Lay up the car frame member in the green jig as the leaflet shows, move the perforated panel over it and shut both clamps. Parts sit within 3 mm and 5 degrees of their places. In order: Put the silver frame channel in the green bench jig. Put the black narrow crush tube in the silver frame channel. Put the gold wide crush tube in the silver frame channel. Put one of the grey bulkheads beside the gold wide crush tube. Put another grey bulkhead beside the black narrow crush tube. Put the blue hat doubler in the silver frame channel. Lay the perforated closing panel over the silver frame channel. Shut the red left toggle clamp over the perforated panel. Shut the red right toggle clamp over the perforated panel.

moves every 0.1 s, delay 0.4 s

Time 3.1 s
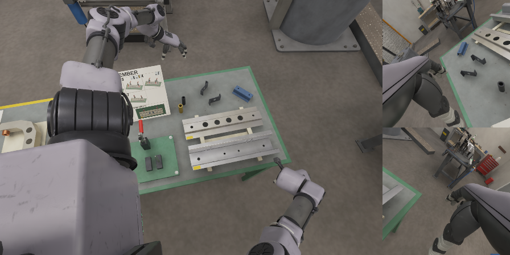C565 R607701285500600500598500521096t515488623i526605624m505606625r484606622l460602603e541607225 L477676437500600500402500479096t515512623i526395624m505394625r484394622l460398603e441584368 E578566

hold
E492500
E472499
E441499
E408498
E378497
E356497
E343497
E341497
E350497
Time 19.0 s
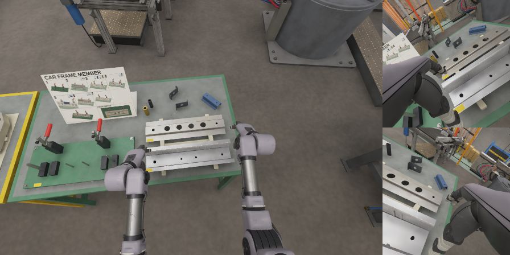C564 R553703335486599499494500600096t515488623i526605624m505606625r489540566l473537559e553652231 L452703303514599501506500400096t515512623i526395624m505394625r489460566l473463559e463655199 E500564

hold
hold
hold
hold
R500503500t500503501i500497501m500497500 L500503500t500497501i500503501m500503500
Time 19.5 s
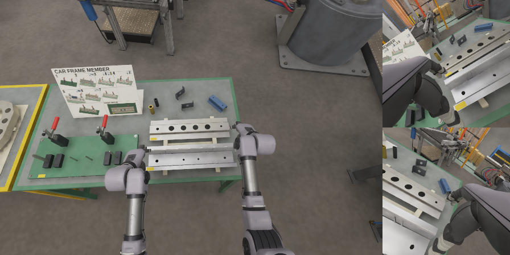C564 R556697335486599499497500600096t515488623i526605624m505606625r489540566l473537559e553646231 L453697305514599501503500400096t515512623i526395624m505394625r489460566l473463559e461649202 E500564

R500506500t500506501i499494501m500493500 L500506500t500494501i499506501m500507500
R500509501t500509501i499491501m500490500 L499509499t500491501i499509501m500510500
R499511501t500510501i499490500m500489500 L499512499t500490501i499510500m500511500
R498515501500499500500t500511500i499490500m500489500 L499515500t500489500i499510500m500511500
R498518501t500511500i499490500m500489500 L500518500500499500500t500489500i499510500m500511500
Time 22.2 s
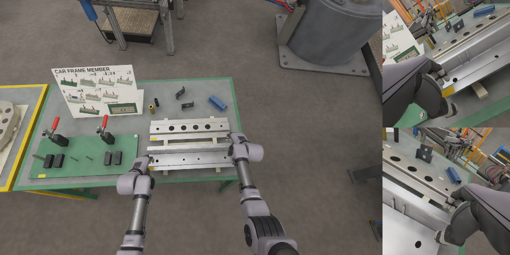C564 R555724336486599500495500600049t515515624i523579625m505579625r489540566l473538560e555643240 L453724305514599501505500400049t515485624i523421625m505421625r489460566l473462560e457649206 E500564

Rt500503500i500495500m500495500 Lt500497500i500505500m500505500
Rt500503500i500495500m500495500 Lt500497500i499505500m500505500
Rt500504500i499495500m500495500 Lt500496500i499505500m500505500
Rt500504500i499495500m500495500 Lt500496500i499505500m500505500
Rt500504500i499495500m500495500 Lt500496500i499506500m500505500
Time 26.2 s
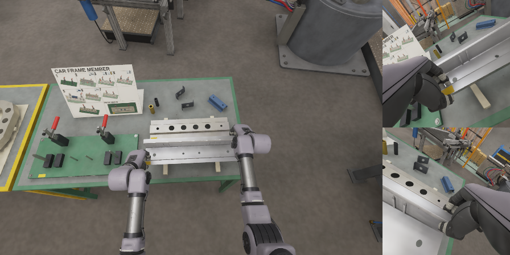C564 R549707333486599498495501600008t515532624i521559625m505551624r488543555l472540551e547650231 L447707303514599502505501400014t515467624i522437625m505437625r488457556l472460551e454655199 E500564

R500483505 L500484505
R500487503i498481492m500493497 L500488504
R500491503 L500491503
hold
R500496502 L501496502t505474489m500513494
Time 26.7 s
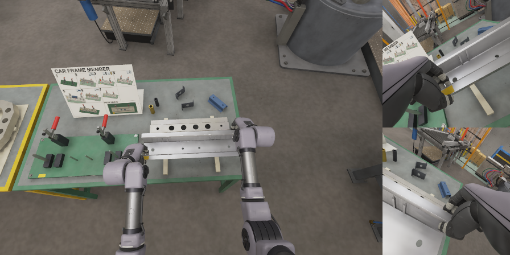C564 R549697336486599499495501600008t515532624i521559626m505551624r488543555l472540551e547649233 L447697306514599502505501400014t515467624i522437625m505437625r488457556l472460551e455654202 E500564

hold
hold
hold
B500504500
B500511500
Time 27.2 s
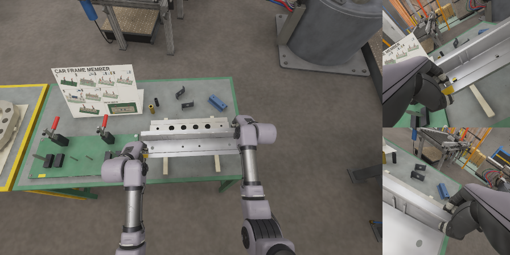C564 R549695337486599498495501600008t514532624i521559626m505551624r488543555l472540551e547649234 L447695307514599502505501400014t515467624i522438625m505437624r488457556l472460551e455654203 E500564

Rt505528488 B499519500
B499527500
R498497501 B498534500
B498540500
B498546500
L499497501 B498552500
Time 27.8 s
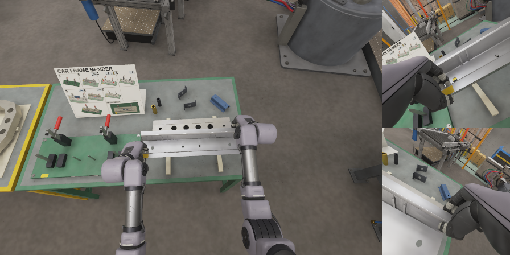C564 R550688338486599498495501600008t515532624i521559626m505551624r488543555l472540551e547642235 L447688308514599502505501400014t515467624i522438625m505437624r488457556l472460551e455647204 E500564

B498558500
B497562500
B497566500
Rm500494497 B497570500
B497573500
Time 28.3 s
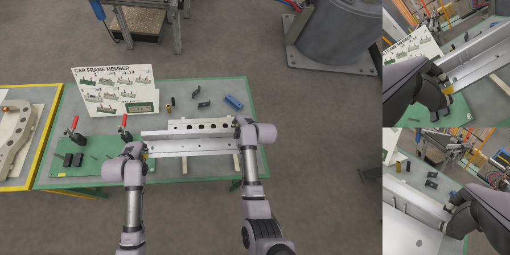C564 R542688339486599498496501600008t515532624i521559626m505551624r488543555l472540551e539642237 L439689310514599502505501400014t515467624i522438625m505437624r488457556l472460551e447648206 E500564

B497575500
B497575500
B497573499
B497572499
B497570500
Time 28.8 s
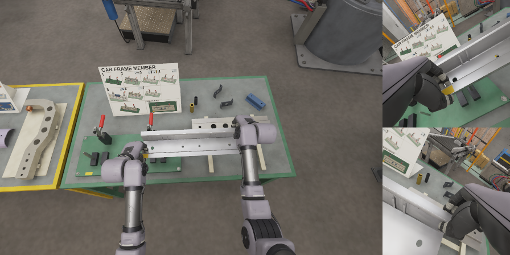C564 R545694339486599498494501600008t515532624i521559626m505551624r488543555l472540551e544648237 L443694309514599502506501400014t515467624i522438625m505437624r488457556l472460551e452653205 E500564

B497569500
B497565500
Rt505528489i498480492m500494498 B497562500
B498557500
B498550500
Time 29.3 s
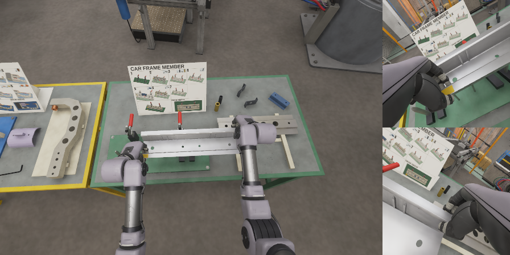C564 R546695342486599498494501600008t515532624i521559626m505551624r488543555l472540551e545649239 L444695311514599502506501400014t515467624i522438625m505437624r488457556l472460551e453654207 E500564

B498544500
B498538500
B499531500
B499524500
B499515500
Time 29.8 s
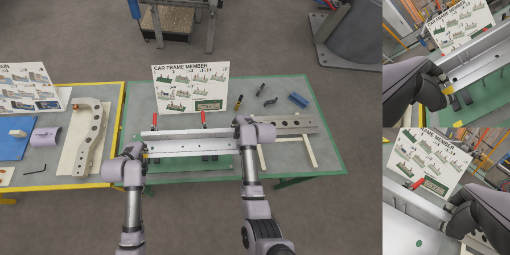C564 R550692339486599498495501600008t515532624i521559626m505552625r488543555l472540551e548646236 L448693310514599502505501400014t515467624i522438625m505437624r488457556l472460551e456652206 E500564

B500507500
hold
hold
Lt505475490
hold
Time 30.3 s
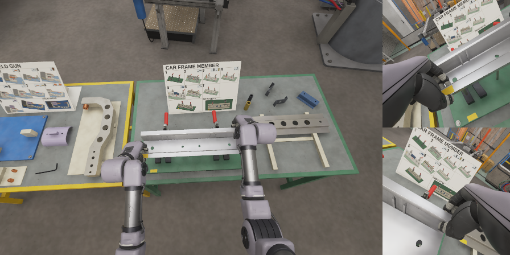C564 R550693341486599498495501600008t515532624i521559626m505552625r488543555l472540551e549646238 L448693310514599502505501400014t515467624i522438625m505437624r488457556l472460551e457652207 E500564

hold
R500497501500500500500 L500497501500500500500
R501498501 L501498501
R502499502 L502500501
R503500502 L503501501
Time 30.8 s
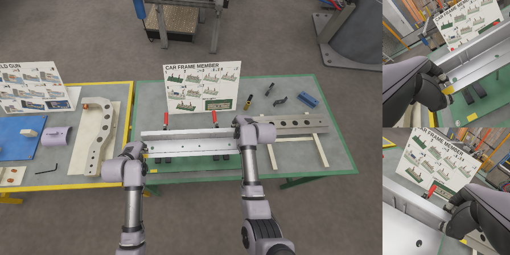C564 R551692341486599498495501600008t515532624i521559626m505552625r488543555l472540551e549646238 L449693311514599502505501400015t515467624i522438625m505437624r488457556l472460551e457652207 E500564

R503501502 L503502500
R502502501 L502502500
R500503501 L501503500
R500503502 L500503501
R500503502 L499503501
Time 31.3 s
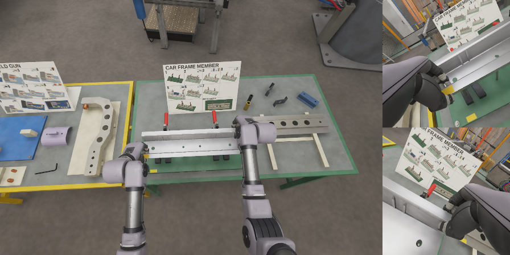C564 R552694341486599497495502600008t515532624i521559626m505551625r488543555l472540551e550646239 L450694310514599502505502400014t516467624i522438625m505437624r488457556l472460551e458652206 E500564

R500502501 L500503502
R500502501 L500503501
R500503501502500500500 L500503501
R500503502t506528489i498479491 L500503501
R500503501 L500503501
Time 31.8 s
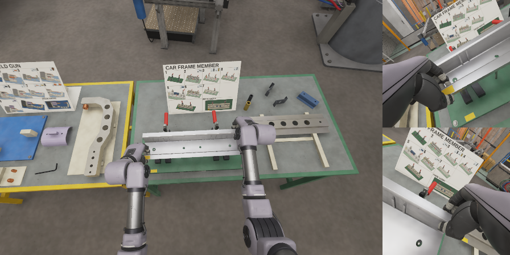C564 R552697341486599497495502600008t515532624i521559626m505551625r488543555l472540551e550646239 L450697310514599502505502400014t516467624i522438625m505437624r488457556l472460551e458652206 E500564

R500503502 L500503501
R500503501 L500503501
R499502502 L500503502
R500503501 L500503502
R500503502 L501503501
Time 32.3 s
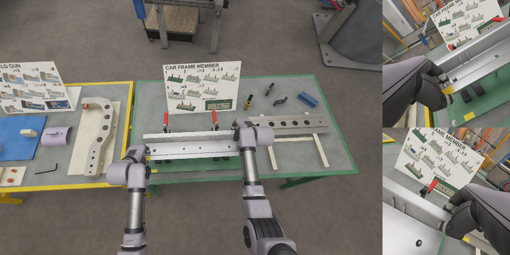C564 R552700341486599498495502600008t516532624i521559626m505551625r488543555l472540551e550646239 L450700310514599502505502400014t516467624i522438625m505437624r488457556l472460551e458652206 E500564

R500503501 L501503501
R500502501 L500503501
R500503501 L500503502
R500503502 L500503502
R500503502 L500503502
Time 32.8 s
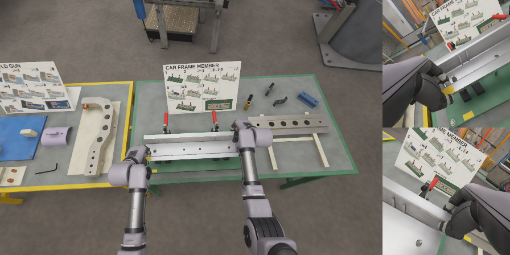C564 R552703341486599498495501600008t516532624i521558626m505551625r488543555l472540551e551646239 L450703310514599502505502400014t516467624i522438625m505437624r488457556l472460551e457652206 E500564

R499503502 L500503501
R499503501 L500503501
R500502502t504528488m500495497 L500503501
R500503501 L500503501
R500503501 L500503501
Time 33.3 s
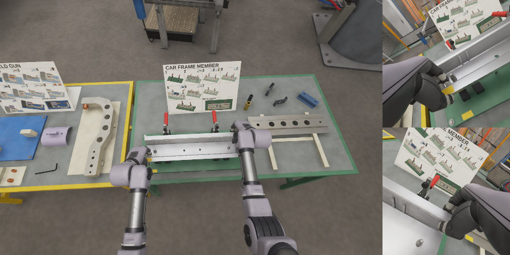C564 R552706341486599498495502600008t516532624i521558626m505551625r488543555l472540551e551646239 L450706310514599502505502400014t516467624i522438625m505437624r488457556l472460551e457652206 E500564

R500503501 L500503501
R500503502 L500503502
R500503502 L500504502
R500502502 L500503501
R500502502 L500503501
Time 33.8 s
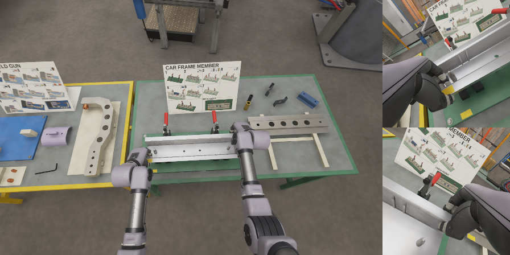C564 R552709341486599498495502600008t515532624i521559626m505551625r488543555l472540551e551646240 L450709310514599502505502400014t516467624i522438625m505437624r488457556l472460551e456652206 E500564

R500503502 L500503501
R500503501 L500503501
R500503502 L500503501
R500503502 L500504502
R500502502 L500503502
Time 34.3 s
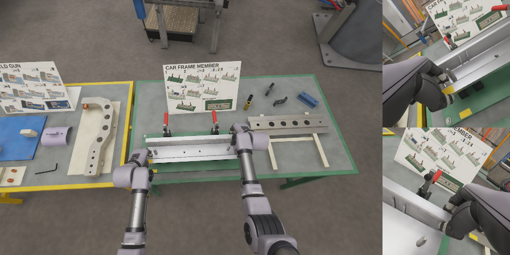C564 R552713341486599498495502600008t515532624i521559626m505551625r488543555l472540551e551645241 L450713310514599502505502400014t516467624i522438625m505437624r488457556l472460551e456652206 E500564

R500503501m500496499 L500503502
R500503502 L500503502
R500503502 L500503502
R500503502 L500502501t503475490i499516494
R500503501m500494497 L500503501
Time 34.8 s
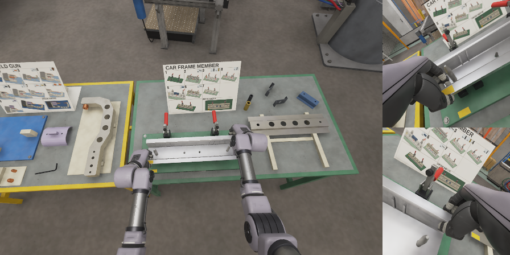C564 R552716341486599498495502600008t515532624i521559626m505551625r488543555l472540551e551645242 L450716310514599502505502400014t516467624i522438625m505437624r488457556l472460551e455652207 E500564

R500503501 L500503501
R500503502 L500503502
R500503502 L500503502498500500500
R500502502 L500503502
R500502502 L500503501
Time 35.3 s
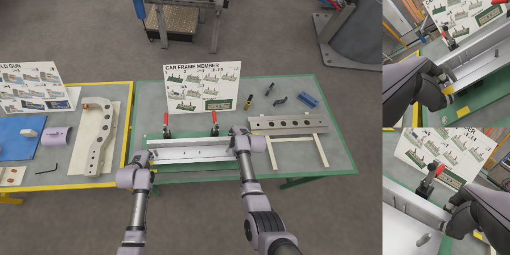C564 R552719341486599498495502600008t515532624i521559626m505552625r488543555l472540551e551644243 L450719310514599502505502400014t515467624i522438625m505437624r488457556l472460551e455652208 E500564

R500502501 L500503501
R500501501 L500501501
R500500502 L500500502
R500500502 L500500501
hold
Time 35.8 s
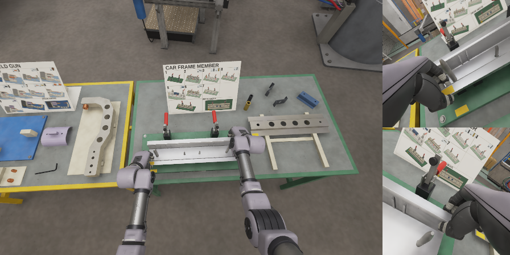C564 R552722341486599498495502600008t515532624i521559626m505552625r488543555l472540551e551644244 L450722310514599502505501400014t515467624i522438625m505437624r488457556l472460551e454652209 E500564

R500499501 L500500501
hold
R500499501 L500500501
hold
R500497501501500500500 L500497501499500500500
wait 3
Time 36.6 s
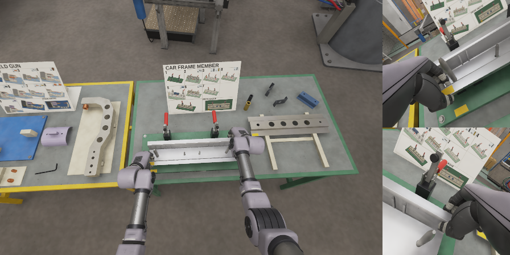C564 R550721343486599498496502600008t515532624i521558625m505551625r488543555l472540551e548641246 L448721314514599502504501400014t515467624i522438625m505438624r488457556l472460551e450650212 E500564

hold
Ri498479490m500496498
Rt505526490i498481492 Lt504476491m500511495
R500500502t502513496i499490496m500498499 L500501501500500500500t502488497i499507498m500506498
R500501502t500499500i500500501m500499500 L501502501t500501500i500500501m500501500
R500501501i500501500m500501500 Li500499500m500499500
R500502500i500501500 Li500499500
Rt500502500i500501500m500502500 Lt500500499i500499500m500498500
Rt500501499i500502500m500502500 Lt500501500i500498500m500498500
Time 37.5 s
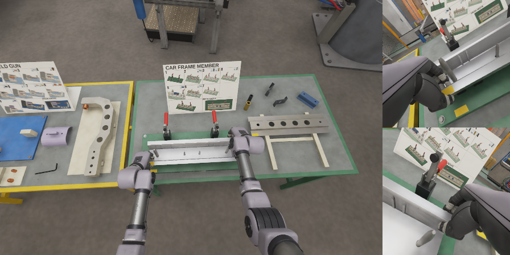C564 R552723341486599498495501600010t515530624i521559625m505551625r488543555l472540551e551643245 L450723311514599503505502400015t515468624i522438625m505438624r488457556l472460551e454652209 E500564

Rt500497499i500505500m500506500r500500501l500500501 Lt500506500i501494500m500494500r500500501l500500501
Rt500494499i501508499m500513500r500499505l500499504 Lt500509501i501491500m500491501r500501505l500501504
Rt501489500i501510500m500516500r500499506 Lt500512501i501489500m500488501r500503506
Rt500489500i501510500m500516500r500500506l500499504 Lm500492501r500502507l500501504
Rt500491500i501510500m500513500r500499505l500499504 Lt500505500m500497500r500501505l500501504
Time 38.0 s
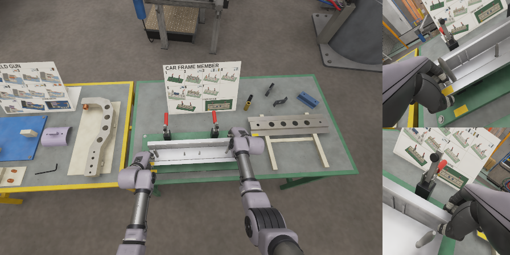C564 R550721343486599499496501600015t515528624i522561626m505555625r488543555l472540551e548641247 L448721314514599502504501400021t515471624i522435625m505434624r488457556l472460551e451650212 E500564

Rt500496500r500499504l500499504 Ll500501504
Rt500499501r500498503l500499503 Lr500500502l500501503
Rt500501501r500499502l500499502 Ll500501502
hold
hold
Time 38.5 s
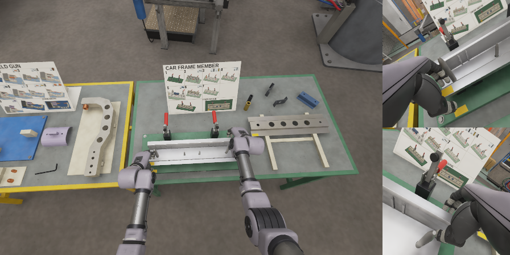C564 R550721343486599499496501600046t515515624i523576625m505576625r489541564l473538557e548641247 L448721314514599502504501400043t515482624i523424625m505424625r489460565l473462557e451650212 E500564

R500497500t500501500 L499496500
R500493500 L499491500
R500489500 L499485500
R501486501 L500480499
R501483501 L500475499
R501480501 L499470500
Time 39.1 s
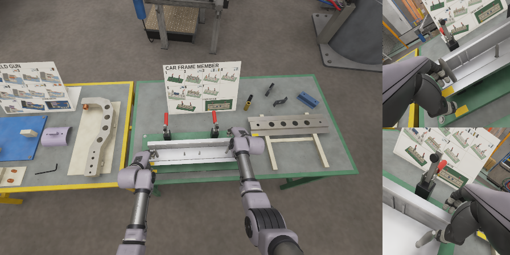C564 R550720343486599499496501600046t515516625i523577625m505577625r489540566l473537559e548641246 L448719314514599502504501400044t515483624i523424625m505424625r489460566l473463559e451650212 E500564

R500479500 L499468500
R500478500 L499468499
R501478500500499500500 L497469497
R501478500500498500500 L494470494
R500479497500494499500 L492473488499501502500
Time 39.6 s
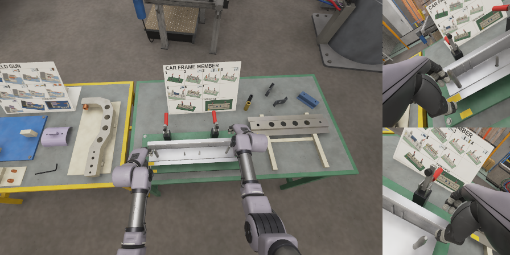C564 R551711343486599499497500600046t515516625i523577625m505577625r489540566l473537559e548643242 L447706314514599502504501400044t515483624i523424625m505424625r489460566l473463559e452650209 E500564

R498480494500490498500 L490476484499501503500
R497484489501488497500 L488480480499501503500
R496488485501488497500 L485484478499502503500
R495494480501488497500 L484487476500502503500
R494498480501487497500 L484489476500501503500
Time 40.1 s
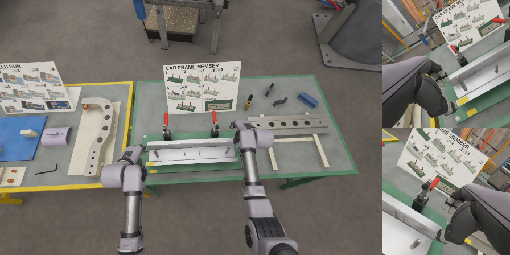C564 R551699342488599498488500599046t515516625i523577625m505577625r489540566l473537559e548644240 L444690309512599501503501400044t515483624i523424625m505424625r489460566l473463559e452650205 E500564

R494500479501487497500 L484489475499501504500
R494500479500488497500 L484489475499501504500
R495500480500489498500 L485490476499501503500
R495501482501489498500 L486490478499501502500
R496500485501490498500 L488491482500501502500
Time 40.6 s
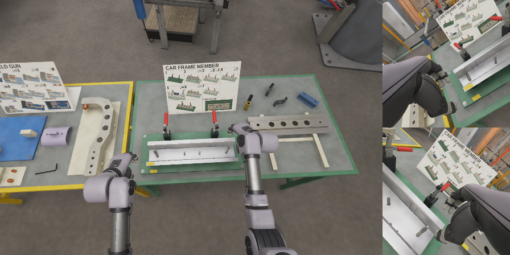C564 R548696333495600499466499594046t515516625i523577625m505577625r489540566l473537559e548647232 L436683297506600501501501400044t515483624i523424625m505424625r489460566l473463559e446649194 E500564

R496500487500492498500 L490493485500501502500
R497500490500495499500 L493495489500501502500
R498501493500496499500 L495496492
R500500497 L497498496
hold
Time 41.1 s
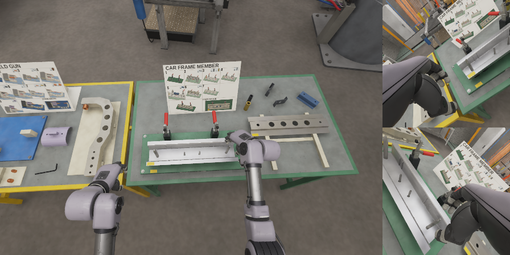C564 R546696324499600500450500586046t515516625i523577625m505577625r489540566l473537559e547649225 L428678286501600500499500400044t515483624i523424625m505424625r489460566l473463559e437647184 E500564

R500500500
hold
hold
B504498500
B512494500
B522490500
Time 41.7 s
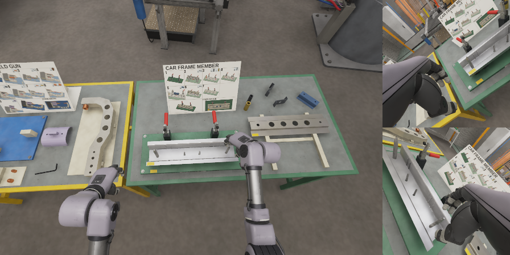C564 R545696322500600500447500585046t515516625i523577625m505577625r489540566l473537559e547649224 L427677284500600500498500400044t515483624i523424625m505424625r489460566l473463559e434646181 E500564

B530486500
B538483500
B545479500
B551477500
B557474500
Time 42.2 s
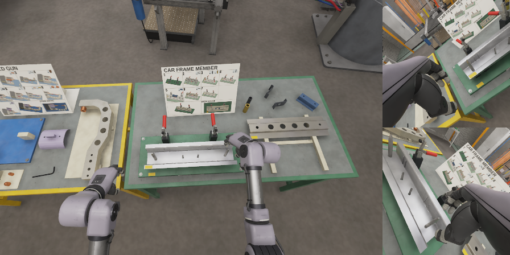C564 R550699323500600500446500584046t515516625i523577625m505577625r489540566l473537559e553651225 L432680284500600500500500400044t515483624i523424625m505424625r489460566l473463559e440648181 E500564

B560472500
B564470499
B565470499
B564471500
B563471500
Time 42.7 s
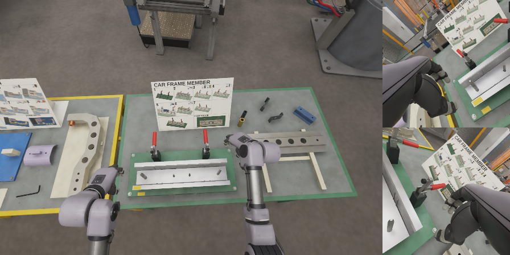C565 R549700323500600499446500584046t515516625i523577625m505577625r489540566l473537559e552653226 L431681284500600500499500400044t515483624i523424625m505424625r489460566l473463559e439650182 E500564

B561472500
B558473500
B554475500
B547479500
B540482500
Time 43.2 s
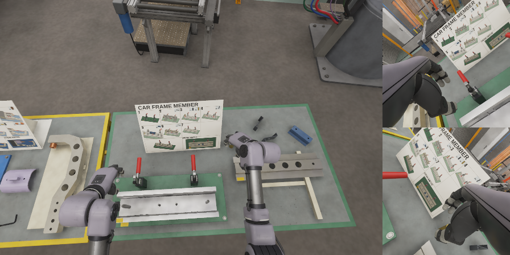C564 R552701323500600500446500584046t515516625i523577625m505577625r489540566l473537559e554654225 L434682284500600500500500400044t515483624i523424625m505424625r489460566l473463559e442651181 E500564

B532485500
B524489500
B516493500
hold
hold
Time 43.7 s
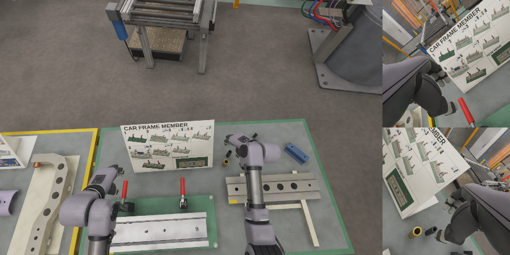C564 R550698323500600500445500584046t515516625i523577625m505577625r489540566l473537559e553651225 L432679283500600500500500400044t515483624i523424625m505424625r489460566l473463559e441648180 E500564

hold
hold
hold
hold
hold
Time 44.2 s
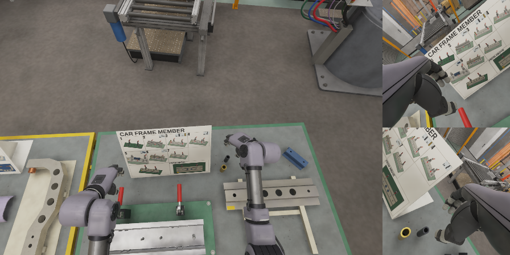C563 R548696324500600499446501584046t515516625i523577625m505577625r489540566l473537559e551648226 L431677285500600500499500400044t515483624i523424625m505424625r489460566l473463559e439645183 E500564

R500504500t500501500
R500508500t500505499i500498500m500498500
R500513499t500502500i500499500m500499500
R501516500t500503500i500499500m500499500
R501521499t500506500i500497500m500497500r500500498l500500499
R501524499t500499500i500499500m500499500r500500501l500500501
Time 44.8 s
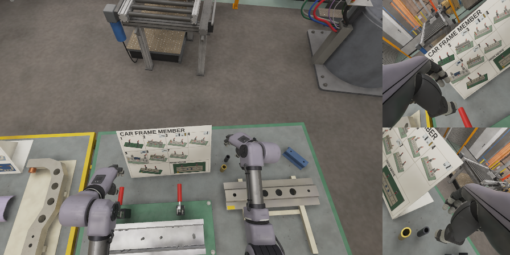C563 R549697324500600499446500584046t515517625i523577625m505577625r489540566l473537559e551648227 L431677285500600500499500400044t515483624i523424625m505424625r489460566l473463559e439645183 E500564

R500525499r500500501
R500526500r500500501l500500501
R500526500
R501526499501500500500
R501524500
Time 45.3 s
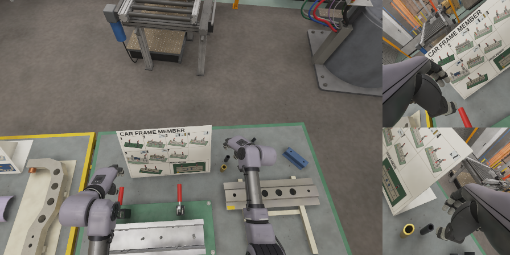C563 R549707324500600499446501584039t515521624i523575625m505575625r489540566l473537559e552648227 L431677285500600500499500400044t515483624i523424625m505424625r489460566l473463559e439645183 E500564

R501523500
R500519500
R500515500
R500512500
R500509500
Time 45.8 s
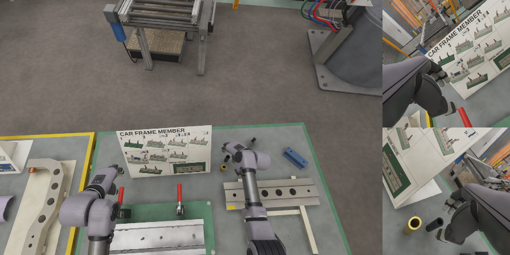C563 R549720324500600500446500584042t515518624i523575625m505575625r489540566l473537560e553648230 L431677285500600500499500400044t515483624i523424625m505424625r489460566l473463559e439645183 E500564

hold
hold
hold
R499500500t500504500i500497500m500497500
Rt500505500i500496500m500496500
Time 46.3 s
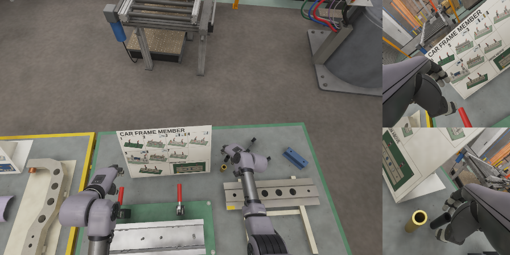C563 R549727324500600500446500584042t515518624i523575625m505575625r489540566l473537560e554647232 L431677285500600500499500400044t515483624i523424625m505424625r489460566l473463559e439645183 E500564

Rt500505500i500496500m500496500
Rt500504500i500496500m500496500
Rt500504500i500496500m500496500
Rt500504500i500496500m500496500
Rt500504500i500496500m500496500
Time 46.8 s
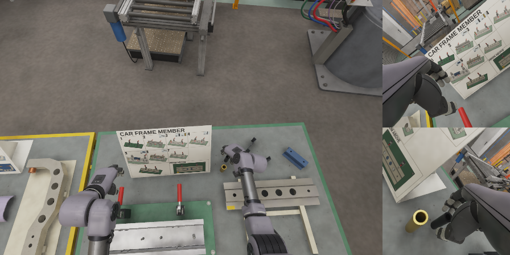C563 R549727324500600500446500584034t515522624i523572625m505572625r489540566l473537560e553647232 L431677285500600500499500400044t515483624i523424625m505424625r489460566l473463559e439645183 E500564

Rt500504500i500496500m500496500
Rt500504500i500496500m500496500
Rt500504500i500496500m500496500
Rt500504500i500496500m500495500
Rt500504500i500496500m500495500
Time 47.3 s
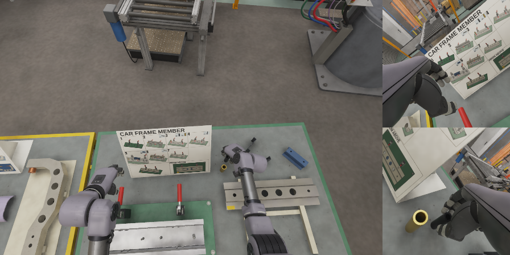C563 R549727324500600500446500584023t515528624i522566625m505566625r489540566l473537560e553647232 L431677285500600500499500400044t515483624i523424625m505424625r489460566l473463559e439645183 E500564

Rt500503499i500499499m500499499
Rt501509497i500497499m500497498r500500498l500500498
Rt501516495i500494498m500494497r500500497l500500497
Rt501517495i499492498m500492497r500500497
Rt501516495i499491497r500500497l500500497
